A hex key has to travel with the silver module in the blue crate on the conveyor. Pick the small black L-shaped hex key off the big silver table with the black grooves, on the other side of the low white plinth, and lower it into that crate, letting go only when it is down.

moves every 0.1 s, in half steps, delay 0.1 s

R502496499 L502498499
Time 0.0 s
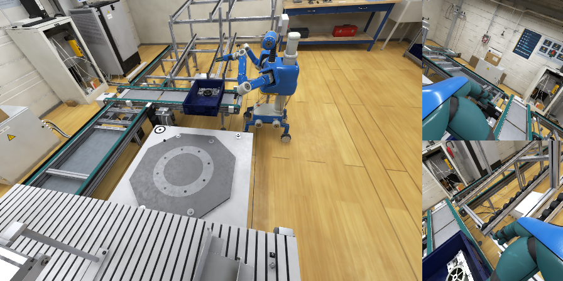C546 R544722807434549443453532582096t515488623i521606624m504606625e639755825 L513669686450537578584502553096t515512623i521394624m504394625e557703596

L502496499
R502490499e500492500 L502490499e500494500
R502482499e500484500 L502482499e500484500
R502472499e500476500 L504472498e500476500
R502466499e499470498 L504466498e500470500
R502458499e499462498 L502458499e500462500
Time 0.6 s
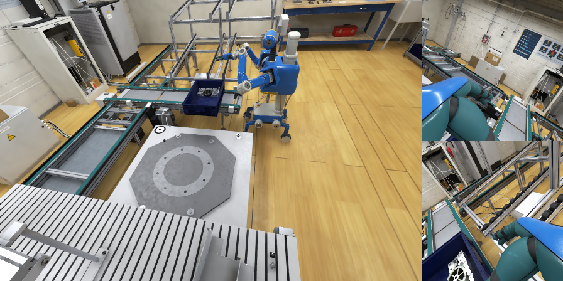C546 R544718807434549443453532582096t515488623i521606624m504606625e639751825 L513665686450537578584502553096t515512623i521394624m504394625e557698596

R502452499e500456500 L501454497e500456500
R501446497e497450504 L501446497e498454501
R501442497e494448505 L502442499e497452504
R502450499e496454502 L502450499e497456504
R502452499e498456501 L502452499e500456500
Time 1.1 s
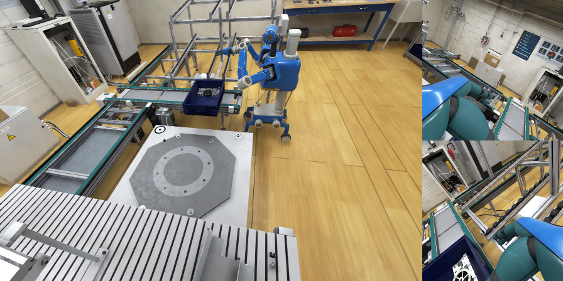C546 R544706807434549443453532582096t515488623i521606624m504606625e638738825 L513653686450537578585502553096t515512623i521394624m504394625e557686597

R502452499e500456500 L502454499e500458500
R502452499e500456500 L504452498e500456500
R502456499e502458499 L503458496e502460499
R502456499e500458500 L501456497e500460500
R502456499e500458500 L502456499e500460500
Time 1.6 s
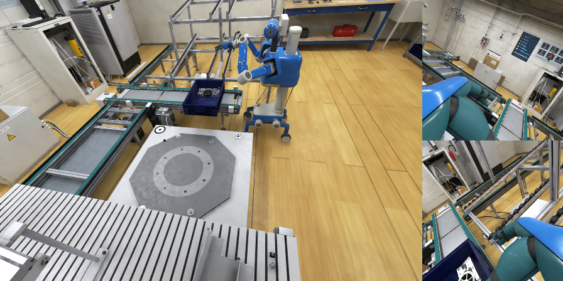C546 R544694807434549443453532582096t515488623i521606624m504606625e638727825 L513642686450537578584502553096t515512623i521394624m504394625e557675597

R502454499e499458498 L502456499e500458500
R502454499e499456498 L502454499e500456500
R501450497e498454501 L502450499e500456500
R501452497e498456501 L504452498e500456500
R502456499e500458500 L504456498e500460500
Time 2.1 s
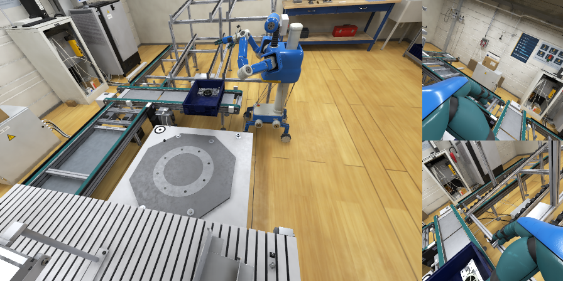C546 R544683807434549443453532582096t515488623i521606624m504606625e638716825 L513630686450537578585502553096t515512623i521394624m504394625e557663597

R502456499e502460499 L501458497e500460500
R502452499e500456500 L501454497e500458500
R502450499e498454501 L502450499e500454500
R502452499e498456501 L504452498e500456500
R502456499e500458500 L504456498e500460500
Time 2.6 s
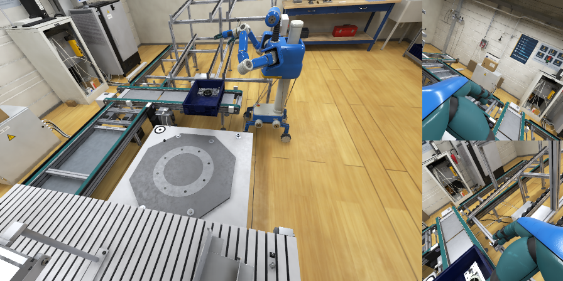C546 R544671807434549443453532582096t515488623i521606624m504606625e638704825 L513618686450537578584502553096t515512623i521394624m504394625e557652597

R502458499e502460499 L502460499e500462500
R501456497e500458500 L502456499e500458500
R501454497e498458501 L502454499e500458500
R504456498e500460500 L503456496e500460500
R504456498e500460500 L503458496e500462500
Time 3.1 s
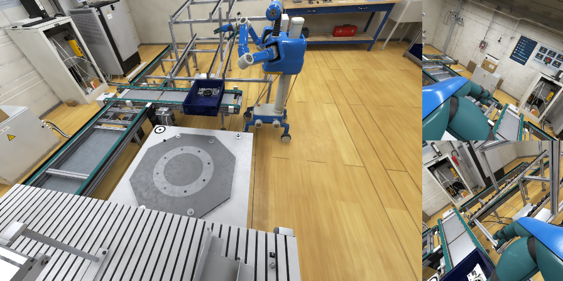C546 R544661807434549443453532582096t515488623i521606624m504606625e638693825 L513608686450537578584502553096t515512623i521394624m504394625e557641597

R502458499e499460498 L502458499e500462500
R502454499e499458498 L502454499e498458501
R502452499e500456500 L502454499e500456500
R502450499e500454500 L504452498e500456500
R501452497e500454500 L504452498e500456500
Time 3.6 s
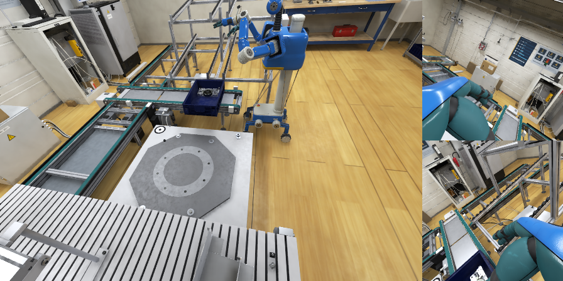C546 R544650807434549443453532582096t515488623i521606624m504606625e638682825 L513597686450537578584502553096t515512623i521394624m504394625e557630597

R502454499e500456500 L504452498e500456500
R504458498e502460499 L501458497e502460499
R504464498e503464496 L501464497e501464497
R501472497e504472495 L502472499e501472497
R501480497e501482497 L504480498e502482499
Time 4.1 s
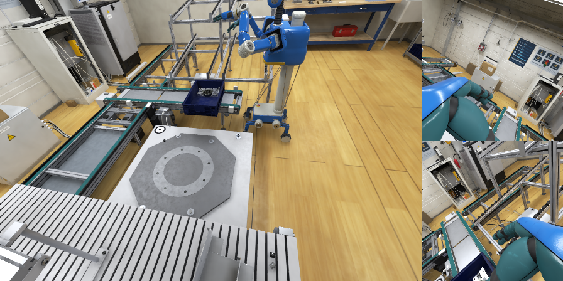C546 R544640807434549443453532582096t515488623i521606624m504606625e639672825 L513587686450537578584502553096t515512623i521394624m504394625e557620596

Re500492500
R502494499
hold
hold
hold
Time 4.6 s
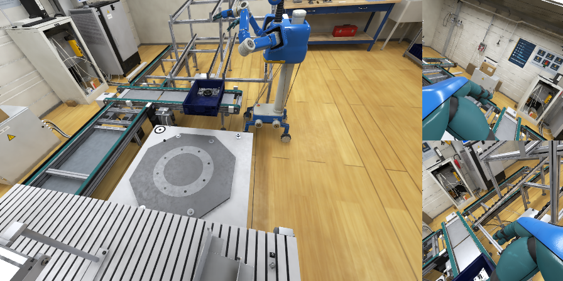C546 R544638807434549443453532582096t515488623i521606624m504606625e639671825 L513585686450537578584502553096t515512623i521394624m504394625e557619596

hold
Ri499500500m500490500
Ri497500500m500466493
Ri495500500m501445471
Ri495500500m502451457
Rm502473462
hold
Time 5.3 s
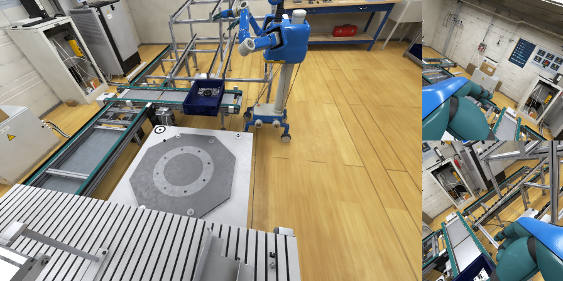C546 R544638807434549443453532582073t515488623i516605624m505547591e639671825 L513585686450537578584502553096t515512623i521394624m504394625e557619596

Rm500497492
Rm500500494
hold
R496498497504500500500t500511501i500484500
R487500496511498499500i500483498
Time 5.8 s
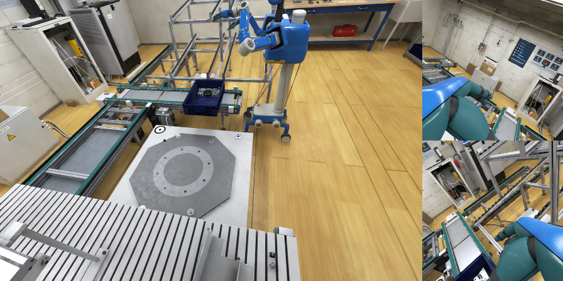C546 R544638807434550443453532582071t515488623i515605624m506544574e639671825 L513585686450537578584502553096t515512623i521394624m504394625e557619596

R474504493520496499500t500513501i500485495
R462508492528494497500t500510496i501486483
R454510490534492496500t500511490i501488486
R451512487536492495500t500513483i501490490
R452514484536492495500t501510486i501491498
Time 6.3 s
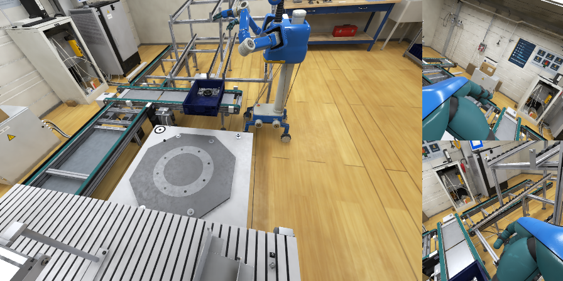C546 R535641806439563452449515585036t516509618i516576609m506544574e634664828 L513585686450537578584502554096t515512623i521394624m504394625e557619596

R453516483536492495500t501511491i501488499
R456518480537492497500t501510497i501495500
R461520477535492498500t501512499i501495500
R469522478530494498500
R477520478523494497500i500499500
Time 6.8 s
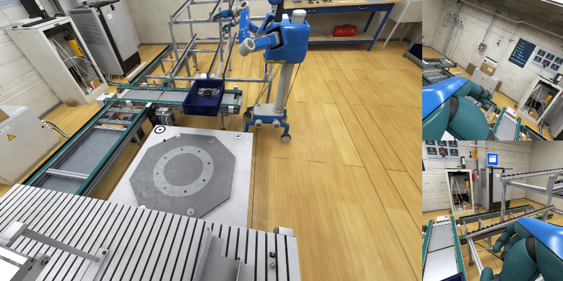C546 R523648802444578471444490582014t517526607i518566608m506544574e625658829 L513585686450537578584502554096t515512623i521394624m504394625e557619596

R486514480519496497500t500499498i501493497m500500499
R493510486515496499500t500499500i500499500m500500501
R499506489509498500500t500501500i500499500m500500501
Rt501507498i501495498m500500498
Rt500502500i499501500m500500499
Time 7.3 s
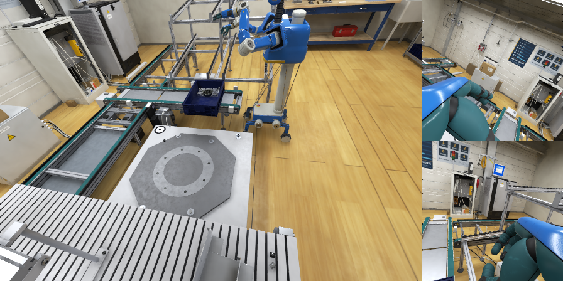C546 R520652799446582480441480578009t517529606i518562607m506543575e622658829 L513585686450537578584502553096t515512623i521394624m504394625e557619596

Ri499502501m500500501
Rm500500502 L502496499
Rm500500501
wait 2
R504494498
hold
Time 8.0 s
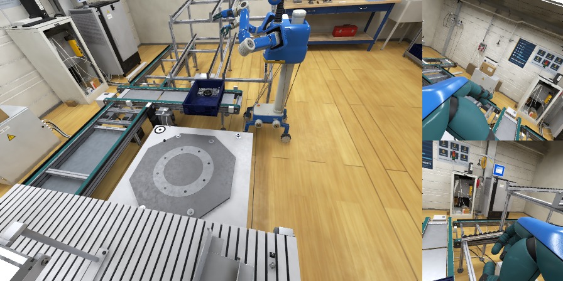C546 R520651799446582480441480578008t517531606i518563608m506543575e622658829 L513585686450537578584502553096t515512623i521394624m504394625e557619596

hold
hold
B497500499
B489500495
B477499490
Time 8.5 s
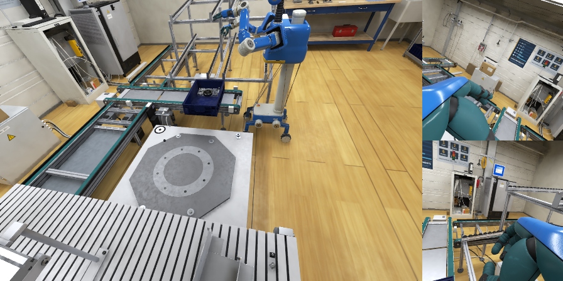C546 R521651799446582480441481579008t517531606i518563608m506543575e625658829 L513585687450537578585502553096t515512623i521394624m504394625e559619596

B465499485
B453498480
B445498477
B439498474
B436499472
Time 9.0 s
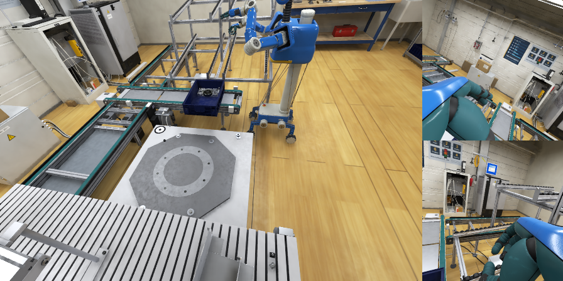C546 R551651804445582484447480582008t517531606i518563608m506543575e660657826 L536585692455537581588502547096t515512623i521394624m504394625e576619599

B434499472
B437499473
B440499474
B447499477
B456499481
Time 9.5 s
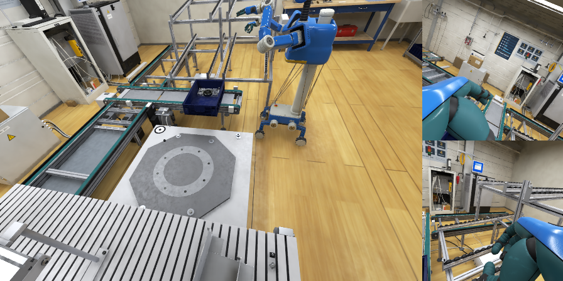C546 R595651807443582489455480587008t517531606i518563608m506543575e704658819 L569585697463537586592503538096t515512623i521394624m504394625e599619601

B467499485
B479499491
B490500496
B498502500
B500505501
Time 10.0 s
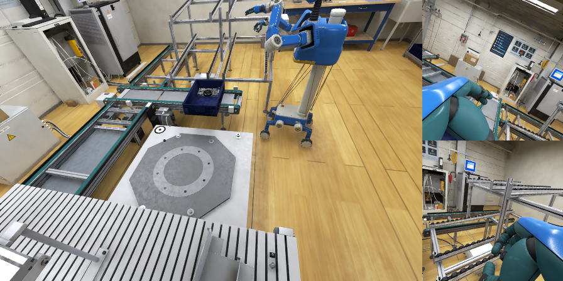C546 R612651807443582492459480589008t517531606i518563608m506543575e717658815 L582585698467537587594503535096t515512623i521394624m504394625e606619601

B500508502
B499512503
B499516504
B498520505
B498524506
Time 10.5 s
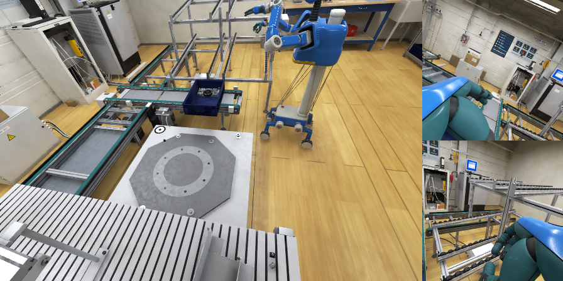C546 R608651800443582491458481588008t517531606i518563608m506543575e713658808 L579585692466537586593503536096t515512623i521394624m504394625e605619592

B497527506
B497531507
B497534508
R503496496 B496537509
B495540509
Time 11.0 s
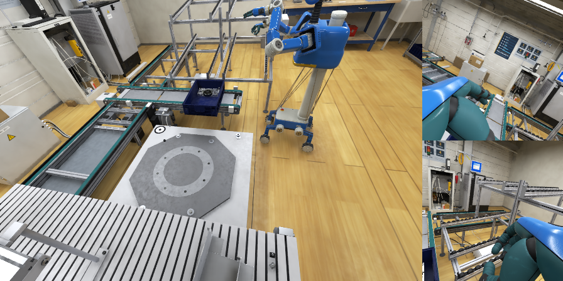C546 R600651782444582489455481587008t517531606i518563608m506543575e705658792 L574585672464537586592502538096t515512623i521394624m504394625e602619573

B495543510
B495546511
B495549512
B494553512
B494555513
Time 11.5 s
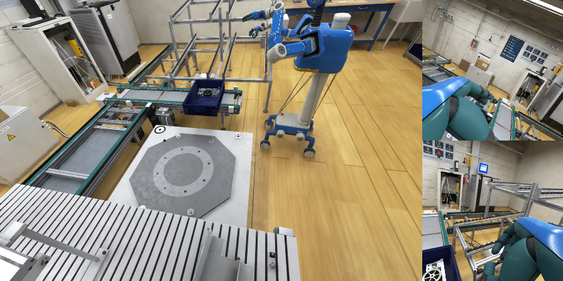C546 R590651753444582487452481585008t517531606i518563608m506543575e694658767 L568585643460537584591502542096t515512623i521394624m504394625e600619544

B494557513
B493560514
B493563515
B493565515
B493567515
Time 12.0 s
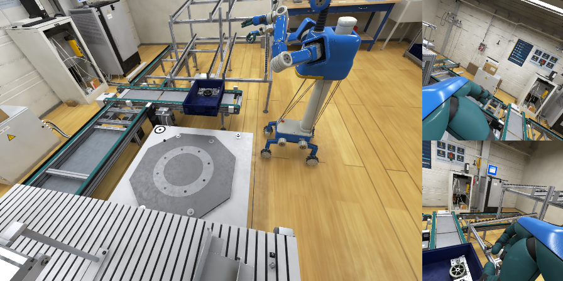C546 R578651716445582484447481583008t517531606i518563608m506543575e681658734 L562585604456537582588502547096t515512623i521394624m504394625e599619506

B492569516
B492570517
B491572517
B491573517
B491574517
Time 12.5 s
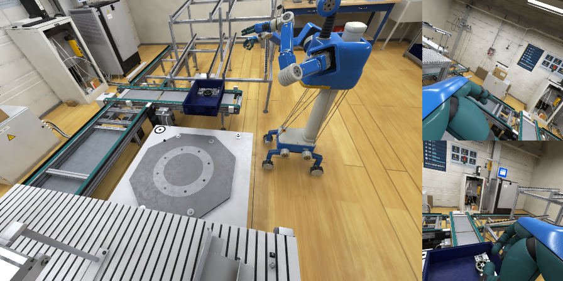C546 R566651671446582481443481579008t517531606i518563608m506543575e668658695 L557585559451537579585502552096t515512623i521394624m504394625e600619463

B492574518
B492575518
B491577518
B491577518
B491577518
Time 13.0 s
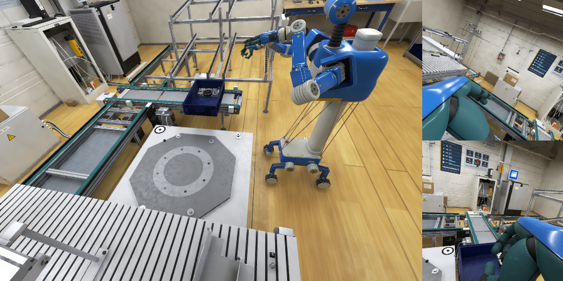C546 R556651621447582477437481576008t517531606i518563608m506543575e657658652 L555585509446537576582502557096t515512623i521394624m504394625e604619416

B491578518
B491577518
B491577518
B491577518
B491577518
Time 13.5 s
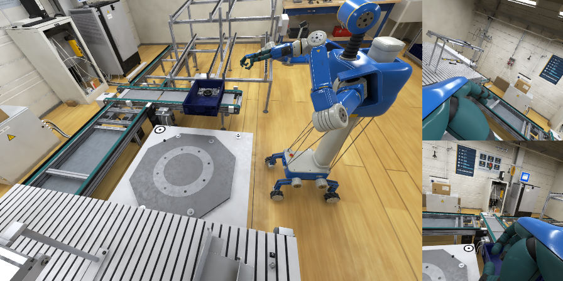C546 R550651570449582474432481571008t517531606i518563608m506543575e648658608 L556585458441537572578502563096t515512623i521394624m504394625e612619369

B491576518
B491574517
B492573517
B492571517
B492571517
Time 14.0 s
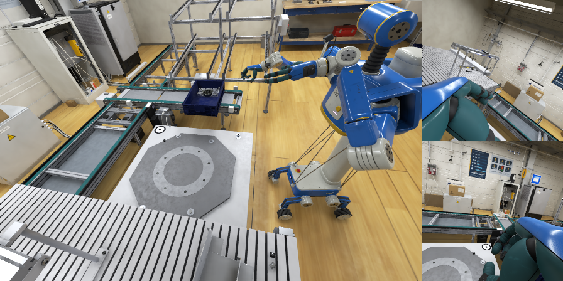C546 R548651520451582471428480567008t517531606i518563608m506543575e643658565 L561585408436537568574502568096t515512623i521394624m504394625e622619324

B492569516
B492568516
B492565515
B493563515
B494561514
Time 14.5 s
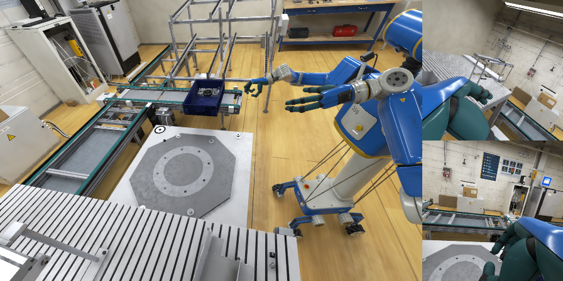C546 R548651475453582468424480562008t517531606i518563608m506543575e640658526 L568585364432537564569502572096t515512623i521394624m504394625e634619284

B494558514
B493556513
B494553512
B495550512
B495548512
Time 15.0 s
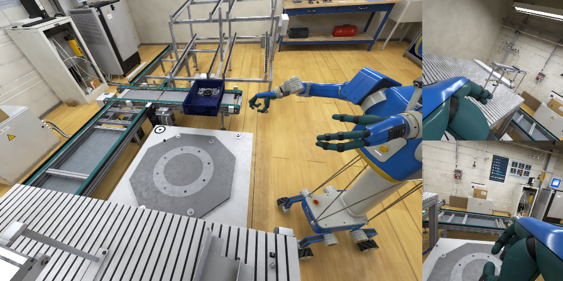C546 R550651438454582466421480558008t517531606i518563608m506543575e640658494 L576585328429537561566502575096t515512623i521394624m504394625e645619252

B495545511
B495542509
B496538509
B496536508
B497531507
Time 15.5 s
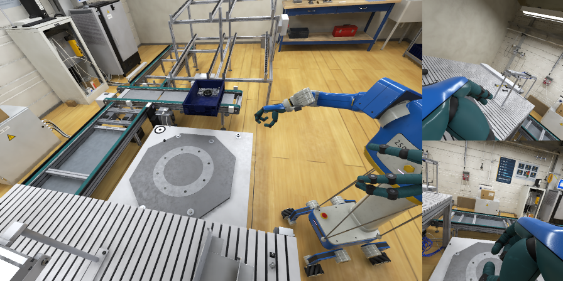C546 R553651409455582464419480555008t517531606i518563608m506543575e641658470 L583585300427537558563502578096t515512623i521394624m504394625e654619228

B497529507
B497525506
B497522505
B498518504
B499514503
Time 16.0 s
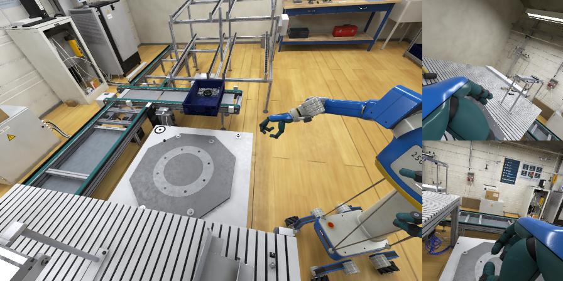C546 R556651392456582463418480553008t517531606i518563608m506543575e642658456 L587585284426537556561502579096t515512623i521394624m504394625e660619215

B499510503
B499506502
B500503501
B501503500
B503506500
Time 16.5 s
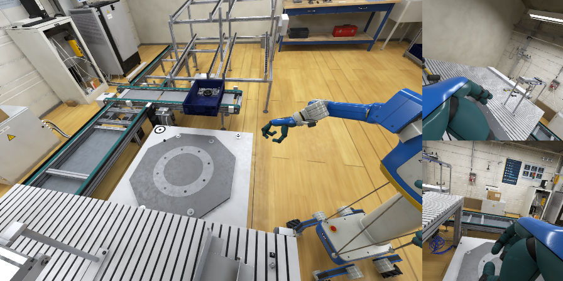C546 R556651388457582463417480553008t517531606i518563608m506543575e642658452 L589585280425537556561502580096t515512623i521394624m504394625e662619211

B505511501
B508516502
B510521502
B513526503
B515531504
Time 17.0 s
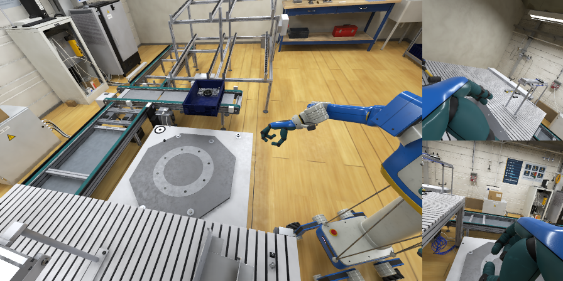C546 R553651379457582462417481552008t517531606i518563608m506543575e638658441 L586585272425537555560502580096t515512623i521394624m504394625e660619200

B517535504
B519539504
B522543504
B523547505
B525551506
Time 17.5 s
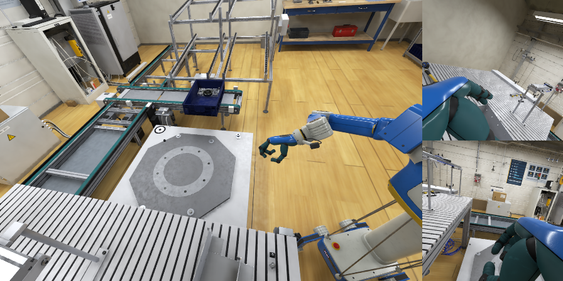C546 R547651355457582461416481551008t517531606i518563608m506543575e629658417 L581585248424537554559502581096t515512623i521394624m504394625e656619176

B526553506
B528557506
B529560506
B531563507
B531564507
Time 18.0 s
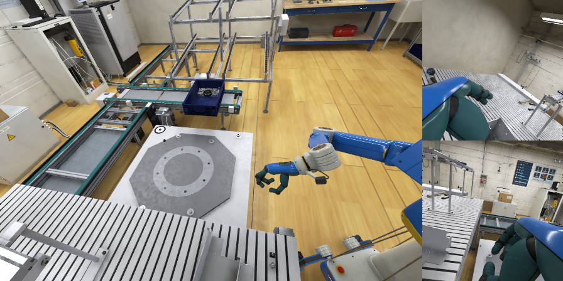C546 R537651319458582460415481549008t517531606i518563608m506543575e618658382 L574585212423537552557502582096t515512623i521394624m504394625e650619142

B532565507
B532566507
B533568508
B533569508
B533568507
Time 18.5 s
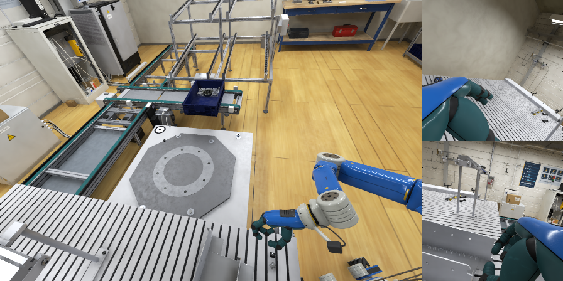C546 R527651276459582459414481547008t517531606i518563608m506543575e606658341 L567585170422537550555502584096t515512623i521394624m504394625e644619102

B533568507
B532567508
B532567508
B532564507
B531562507
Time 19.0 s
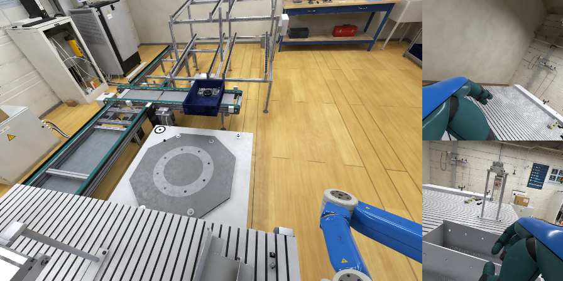C546 R518651232461582458413480544008t517531606i518563608m506543575e596658300 L561585127420537548552502585096t515512623i521394624m504394625e640619063

B530561507
B528558506
B527555506
B525552506
B524549505
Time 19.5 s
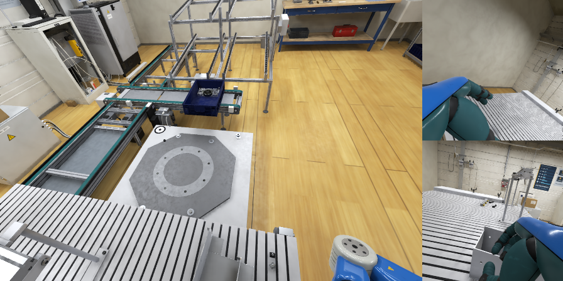C546 R511651193462582458412480542008t517531606i518563608m506543575e587658265 L557585090419537546550502586096t515512623i521394624m504394625e637619028

B522545504
B520541504
B517536504
B516532504
B514528503
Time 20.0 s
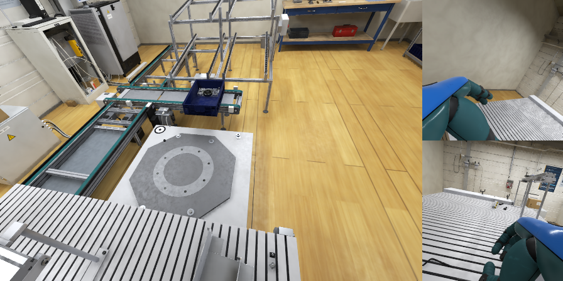C546 R507651166462582457411480541008t517531606i518563608m506543575e582658240 L554585063419537545549502587096t515512623i521394624m504394625e636619004

B511522503
B508518502
B506513501
B504508501
hold
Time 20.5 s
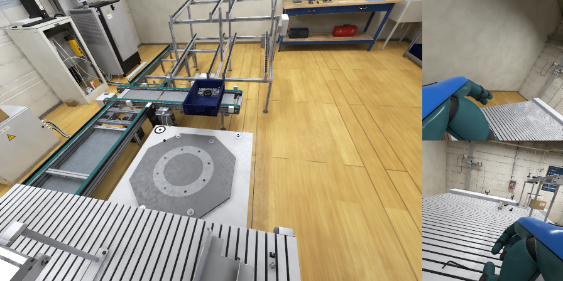C546 R505651154463582457411480540008t517531606i518563608m506543575e580658230 L553585051418537544548502588096t515512623i521394624m504394625e635619000

hold
hold
hold
hold
hold
